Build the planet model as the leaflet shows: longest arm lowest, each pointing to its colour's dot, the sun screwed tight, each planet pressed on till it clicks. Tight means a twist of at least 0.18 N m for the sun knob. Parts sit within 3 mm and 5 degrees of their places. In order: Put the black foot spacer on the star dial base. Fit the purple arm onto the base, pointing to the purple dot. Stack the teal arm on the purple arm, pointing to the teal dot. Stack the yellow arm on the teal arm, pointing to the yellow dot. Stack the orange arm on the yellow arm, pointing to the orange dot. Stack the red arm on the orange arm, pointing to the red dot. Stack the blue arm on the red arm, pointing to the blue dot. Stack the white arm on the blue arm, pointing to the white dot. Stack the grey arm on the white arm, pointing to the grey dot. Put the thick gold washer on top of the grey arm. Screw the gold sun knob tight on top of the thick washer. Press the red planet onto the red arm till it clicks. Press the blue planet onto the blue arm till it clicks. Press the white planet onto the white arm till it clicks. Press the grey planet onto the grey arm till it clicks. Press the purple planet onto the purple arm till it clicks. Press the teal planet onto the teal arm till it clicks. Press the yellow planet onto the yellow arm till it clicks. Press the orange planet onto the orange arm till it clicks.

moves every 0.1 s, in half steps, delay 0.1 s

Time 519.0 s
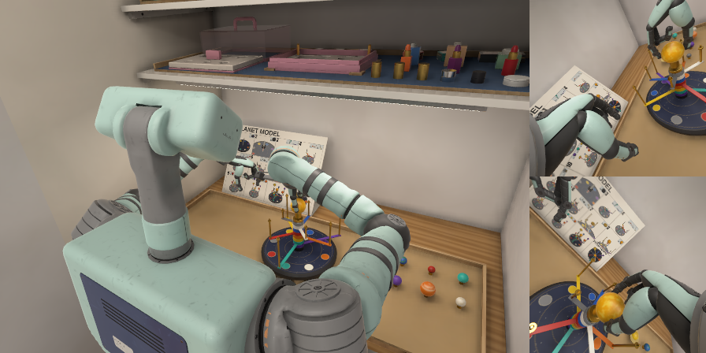C528 R517634454500600500553500585025t506513605i519563606m505537559e556610383 L479634486508599485411500454031t513491605i513431605m505464563e398627452

Rt509511498
Rt505499500i497501500
Rt503496500i499504500
Rt500496500i500505500
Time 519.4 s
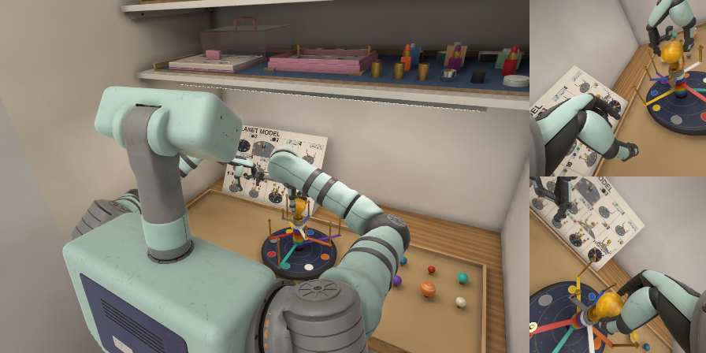C528 R517634454500600500553500585027t514511605i511565606m505537559e556610383 L479634486508599485411500454031t513491605i513431605m505464563e398627452

Rt493497500i506503500
Rt485501500i514499500
Rt481505500i519495500
Rt484508499i515492499
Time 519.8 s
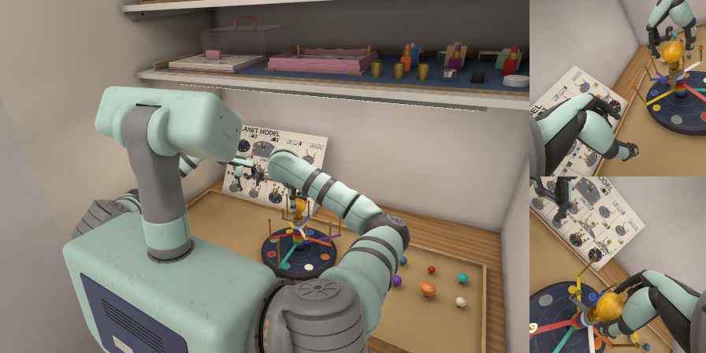C528 R517634454500600500553500585031t506508605i520568606m505537559e556610383 L479634486508599485411500454031t513491605i513431605m505464563e398627452

Rt493509499i507491499
Rt501511500i498490499
Rt506512501i494489499
Rt508508501
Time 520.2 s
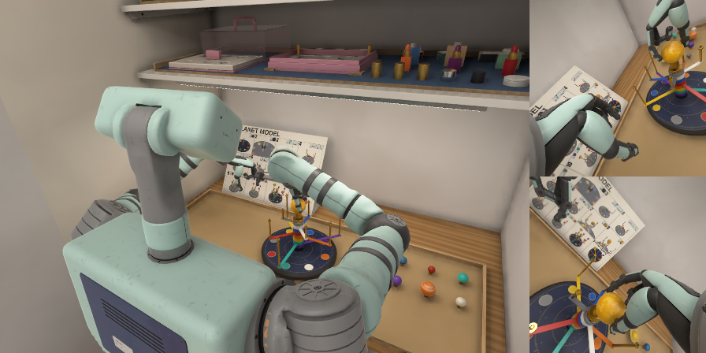C528 R517634454500600500553500585017t495518604i530558605m505537559e556610383 L479634486508599485411500454031t513491605i513431605m505464563e398627452

Rt509507501i495493499
Rt510506500i494494498
Rt511506500i493494498
Rt512506499i491494498
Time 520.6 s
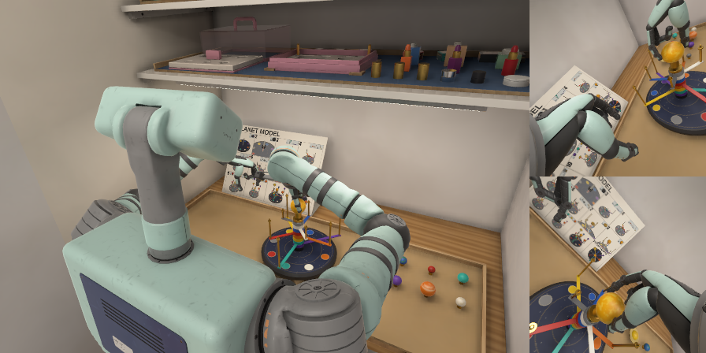C528 R517634454500600500553500585019t499517605i527560606m505537559e556610383 L479634486508599485411500454031t513491605i513431605m505464563e398627452

Rt512507499i490494498
Rt513508499i490493499
Rt512509499i492492499
Rt510510499i494491499
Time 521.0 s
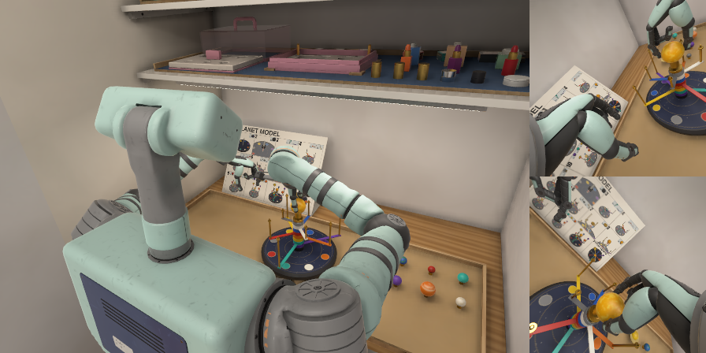C528 R517634454500600500553500585025t508513605i517564606m505537559e556610383 L479634486508599485411500454031t513491605i513431605m505464563e398627452

Rt505500500i496501500
Rt503497500i498504500
Rt502495500i499505500
Rt497497500i503503500
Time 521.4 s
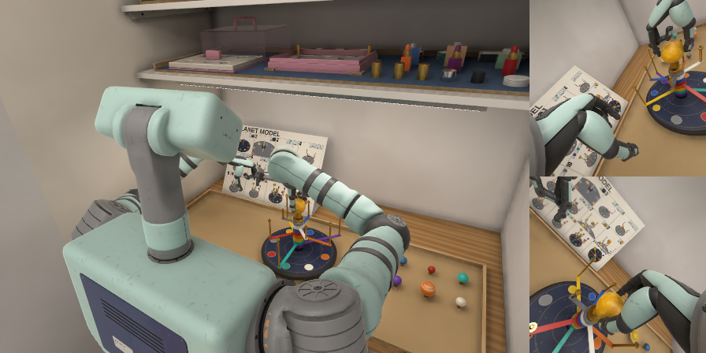C528 R517634454500600500553500585029t514510605i511566606m505537559e556610383 L479634486508599485411500454031t513491605i513431605m505464563e398627452

Rt489499499i511501499
Rt482504499i518496499
Rt482507499i518493500
Rt489508500i511492500
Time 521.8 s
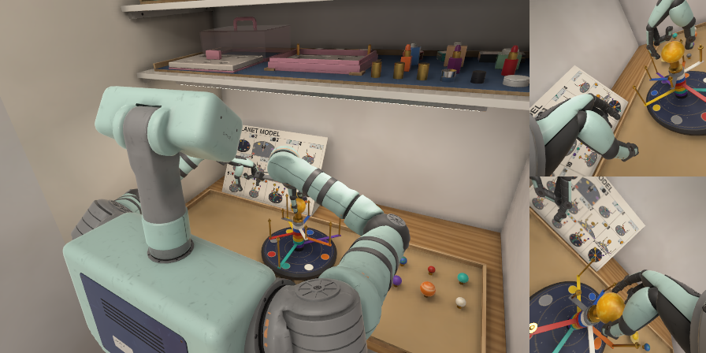C528 R517634454500600500553500585029t502510605i524567605m505537559e556610383 L479634486508599485411500454031t513491605i513431605m505464563e398627452

Rt498510501i502490500
Rt505512501i495489499
Rt507512500i494489498
Rt508507500i494493498
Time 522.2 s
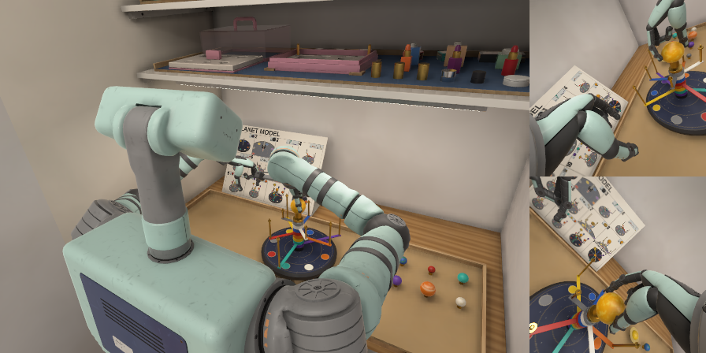C528 R517634454500600500553500585017t496518605i530558606m505537559e556610383 L479634486508599485411500454031t513491605i513431605m505464563e398627452

Rt509506500i494493498
Rt510506500i492494499
Rt511506500i491494499
Rt512507499i490494498
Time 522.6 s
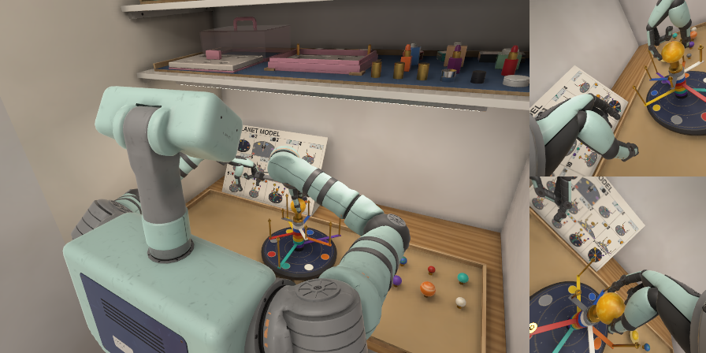C528 R517634454500600500553500585020t499515605i526560606m505537559e556610383 L479634486508599485411500454031t513491605i513431605m505464563e398627452

Rt513508499i491493498
Rt513509498i492492498
Rt511510498i493491498
hold
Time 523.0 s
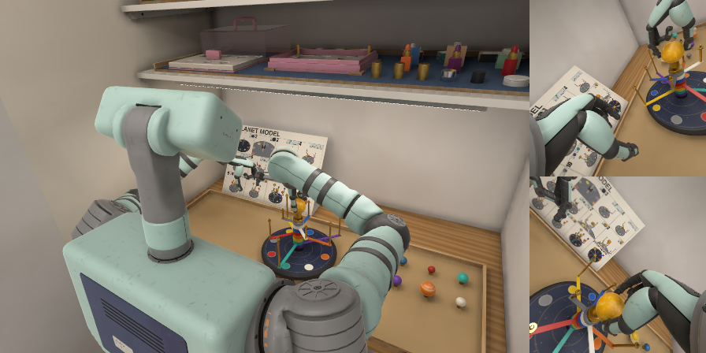C528 R517634454500600500553500585026t510512605i516564606m505537559e556610383 L479634486508599485411500454031t513491605i513431605m505464563e398627452

Rt504499500i497502500
Rt502496500i499505500
Rt499496500i501505500
Rt492498500i508503500
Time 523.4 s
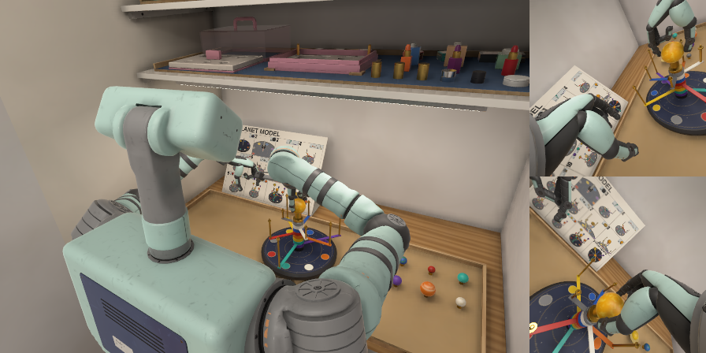C528 R517634454500600500553500585030t515510605i511567605m505537559e556610383 L479634486508599485411500454031t513491605i513431605m505464563e398627452

Rt484502500i515498500
Rt480506500i518494500
Rt485508499i514492500
Rt494510500i505491500
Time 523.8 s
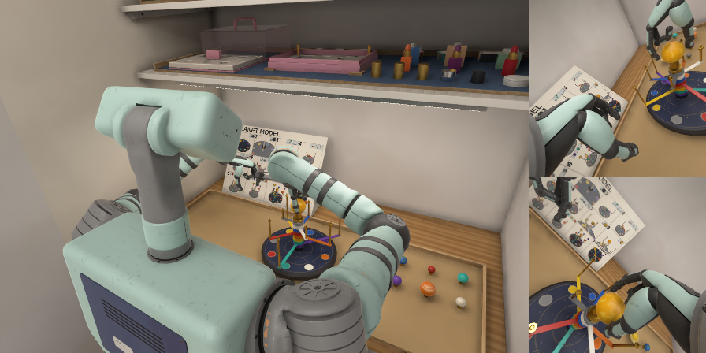C528 R517634454500600500553500585028t498511605i528565606m505537559e556610383 L479634486508599485411500454031t513491605i513431605m505464563e398627452

Rt503512501i498489499
Rt507512501i494489499
Rt508508501
Rt508506500i494493498
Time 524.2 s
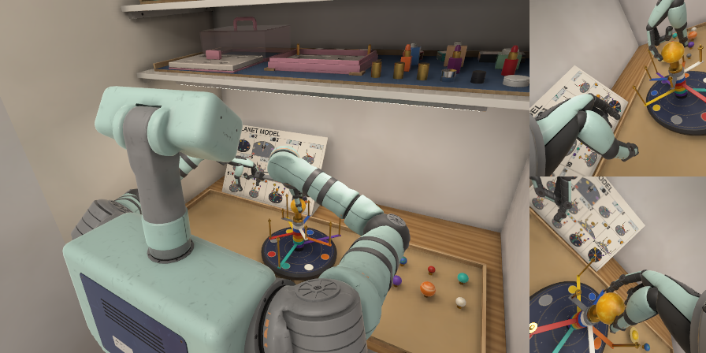C528 R517634454500600500553500585016t496519605i530558606m505537559e556610383 L479634486508599485411500454031t513491605i513431605m505464563e398627452

Rt510505500i493494498
Rt511505500i492494498
Rt512506499i491495498
R500498496t513507499i491494498
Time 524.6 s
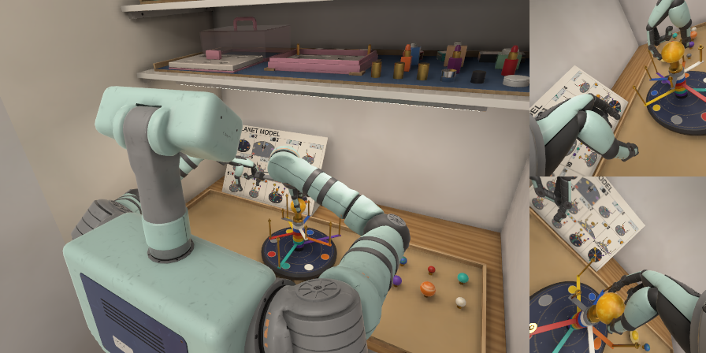C528 R517634454500600500553500585021t500515605i525560606m505537559e556610383 L479634486508599485411500454031t513491605i513431605m505464563e398627452

Rt513508498i491493498
Rt512509499i492492499
Rt510510499
Rt505499500i496501500
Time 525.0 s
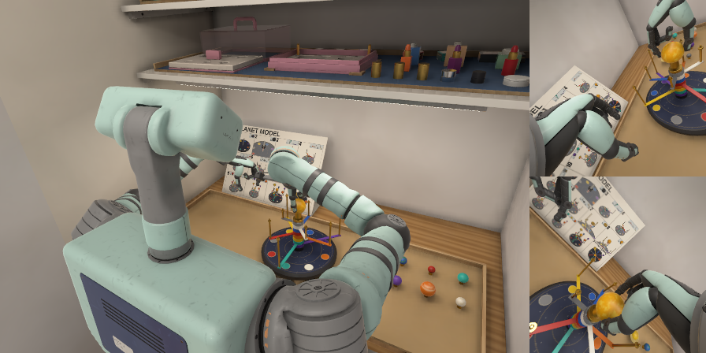C528 R517634454500600500553500585025t512512605i514564605m505537559e556610383 L479634486508599485411500454031t513491605i513431605m505464563e398627452

Rt503496500i498504500
Rt501495500i499505500
Rt495497500i504503500
Rt487500500i513500500
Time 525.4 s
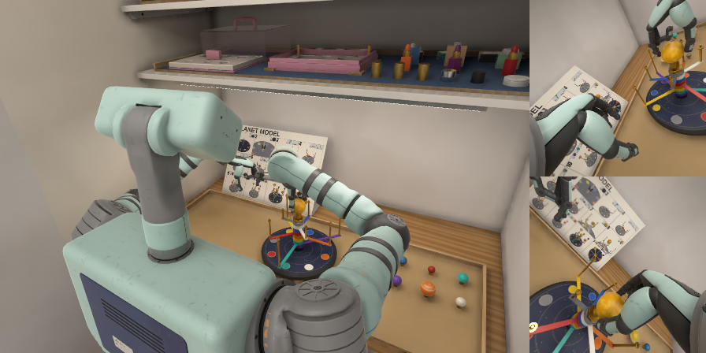C528 R517634454500600500553500585031t515509605i511568606m505537559e556610383 L479634486508599485411500454031t513491605i513431605m505464563e398627452

Rt481505500i518495500
Rt482507499i517493500
Rt491509499i509492499
Rt500511500i500490499
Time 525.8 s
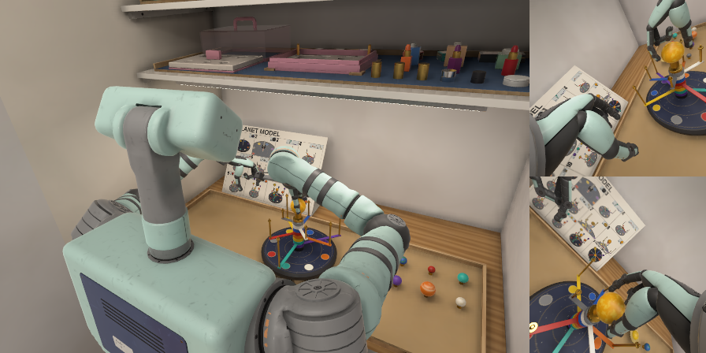C528 R517634454500600500553500585025t495512605i530564606m505537559e556610383 L479634486508599485411500454031t513491605i513431605m505464563e398627452

Rt506512501i495489499
Rt508508501i494491499
Rt508507501
Rt509506500i494493498
Rt510506500i492494498
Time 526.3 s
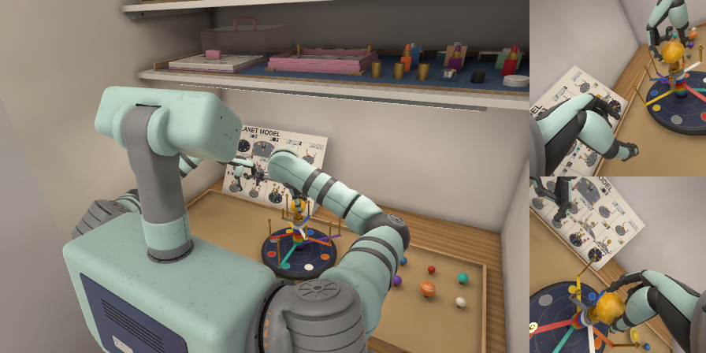C528 R517634454500600500553500585017t497518605i529559606m505537559e556610383 L479634486508599485411500454031t513491605i513431605m505464563e398627452

Rt512506499i491494498
Rt513507499i490494498
Rt513508499i490493499
Rt512509499i491492499
